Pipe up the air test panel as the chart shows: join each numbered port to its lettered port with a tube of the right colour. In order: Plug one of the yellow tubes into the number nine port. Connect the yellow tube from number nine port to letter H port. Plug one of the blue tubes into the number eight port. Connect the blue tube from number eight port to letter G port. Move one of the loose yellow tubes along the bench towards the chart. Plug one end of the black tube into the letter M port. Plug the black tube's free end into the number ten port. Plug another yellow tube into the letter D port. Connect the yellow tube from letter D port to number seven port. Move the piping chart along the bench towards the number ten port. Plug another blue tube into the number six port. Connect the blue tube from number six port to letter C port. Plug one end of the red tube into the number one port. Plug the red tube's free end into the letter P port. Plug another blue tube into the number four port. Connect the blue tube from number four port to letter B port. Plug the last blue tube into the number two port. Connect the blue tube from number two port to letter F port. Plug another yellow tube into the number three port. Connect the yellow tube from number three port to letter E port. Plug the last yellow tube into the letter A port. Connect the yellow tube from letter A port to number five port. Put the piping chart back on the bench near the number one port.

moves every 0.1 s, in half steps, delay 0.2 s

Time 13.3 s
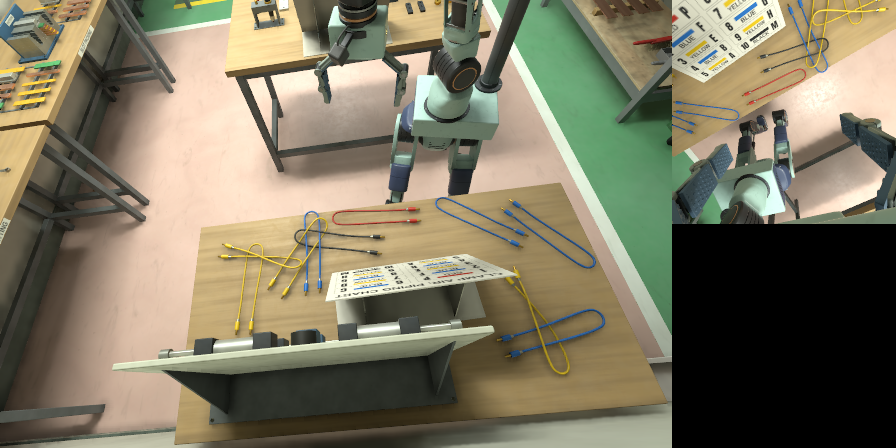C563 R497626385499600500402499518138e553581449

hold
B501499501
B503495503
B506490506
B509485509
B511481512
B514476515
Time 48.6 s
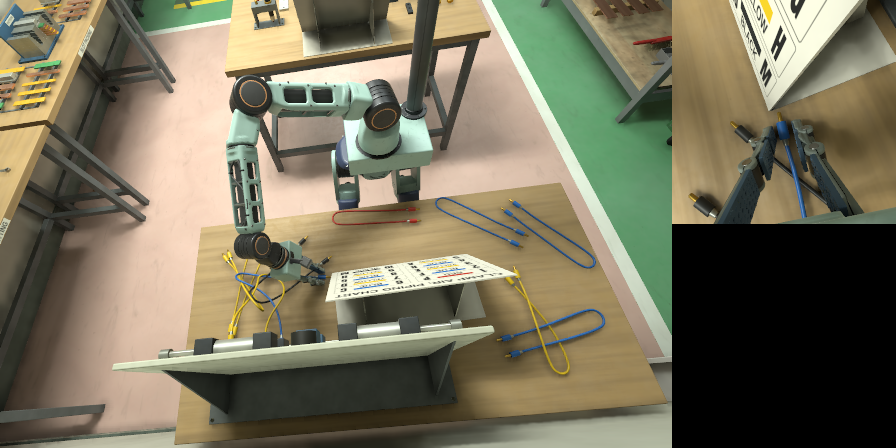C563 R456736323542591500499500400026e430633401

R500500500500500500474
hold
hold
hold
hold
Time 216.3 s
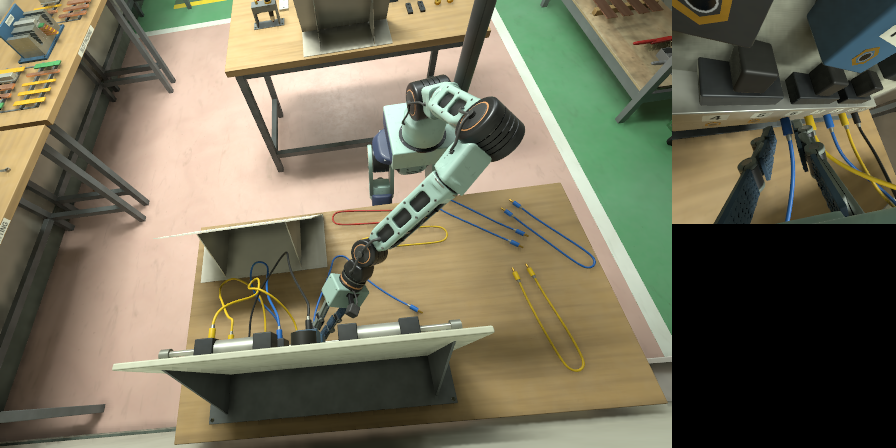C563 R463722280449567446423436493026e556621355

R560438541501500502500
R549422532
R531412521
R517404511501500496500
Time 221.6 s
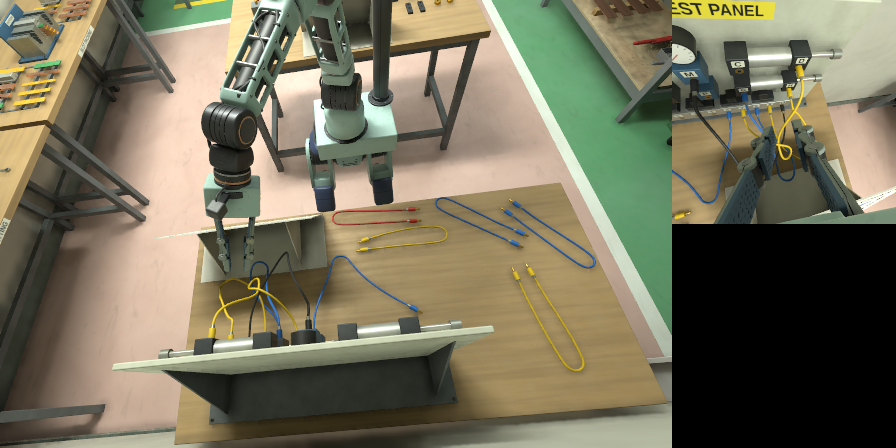C563 R430653306480583448406470488026e476582423

R597548499506472485500
R597548499501470485500
R596550497499470485500
R594552495500472487500
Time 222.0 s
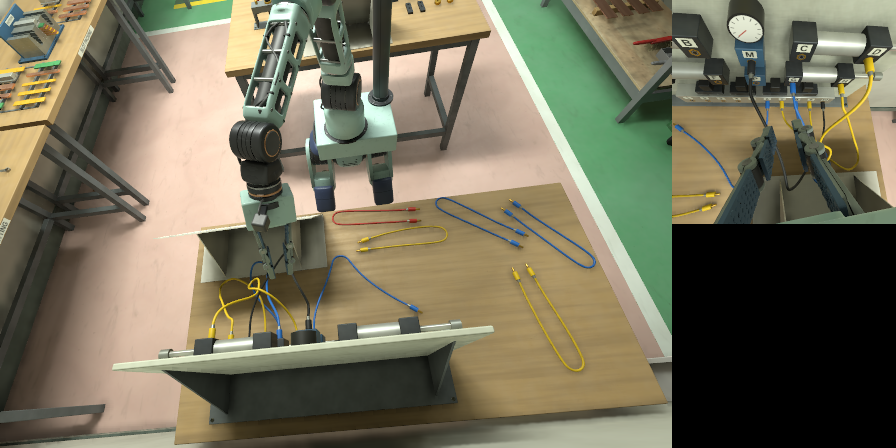C563 R450664306498586449407479469026e477582423

R592558492502472489500
R587560489503474490500
R584564486503474490500
R584564486504476492500
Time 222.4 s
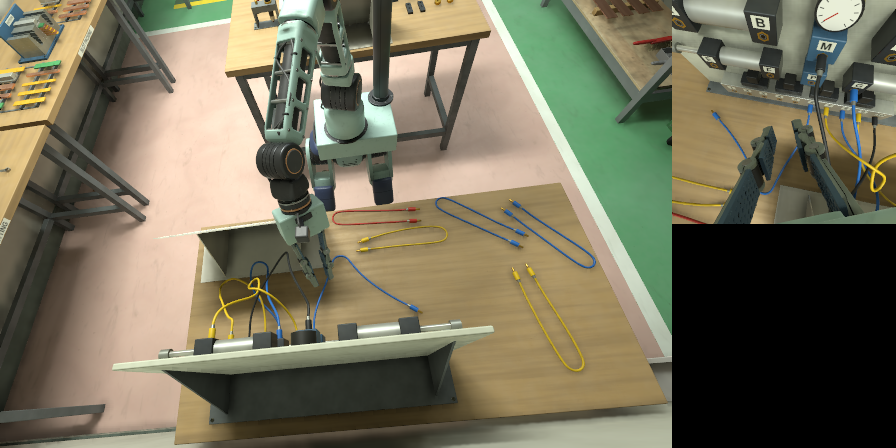C563 R471675304516586452415487450026e476583419

R581566485502476495500
R581568485503476497500
R580568485505478496500
R582566487504478494500
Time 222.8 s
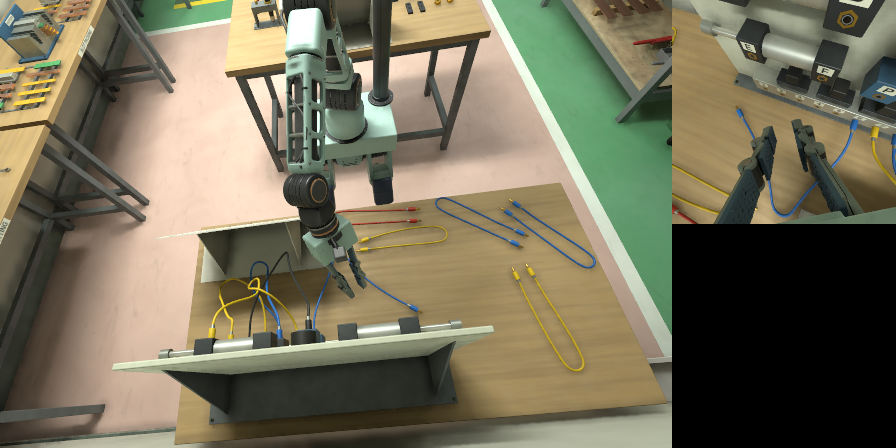C563 R489690301528586458425492434026e475587409

R585564488504478494500
R584562492505480496500
R583564495503480497500
R573562496503484497500
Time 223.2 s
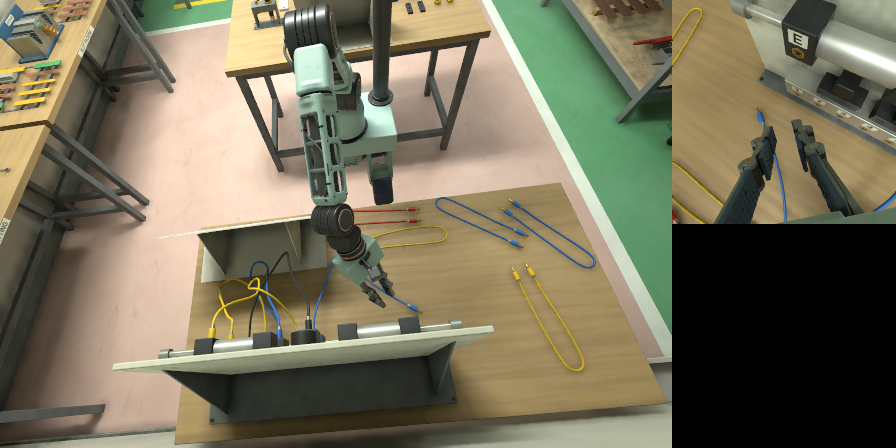C563 R507704298537587467437498423026e475594396

R556560498503488497500
R542560498501492497500
R525554498497496499500
R513544500498498501500
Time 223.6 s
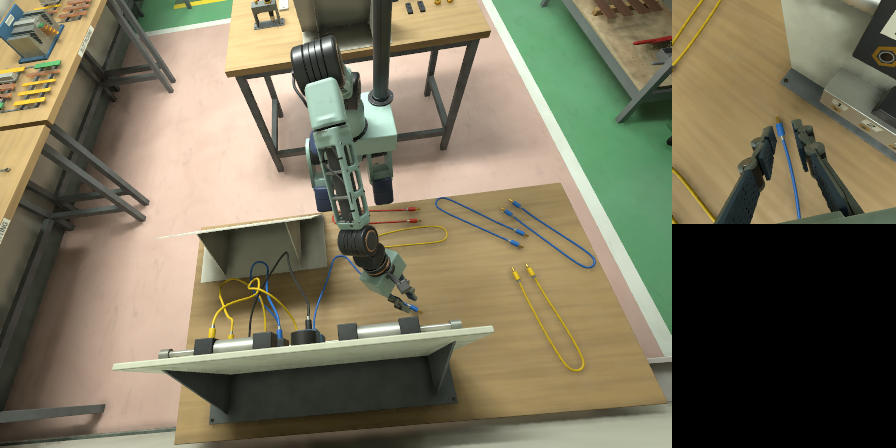C563 R521718297542587474446501416026e477602384

R503526501
hold
hold
hold
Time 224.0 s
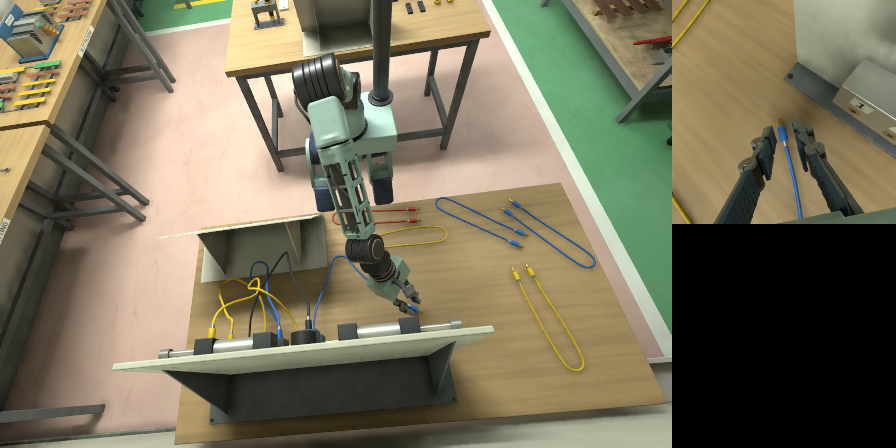C563 R524726297542587474447500415026e477608379

R505514502497500499500
R508530506
R506538506499498498500
R504534505
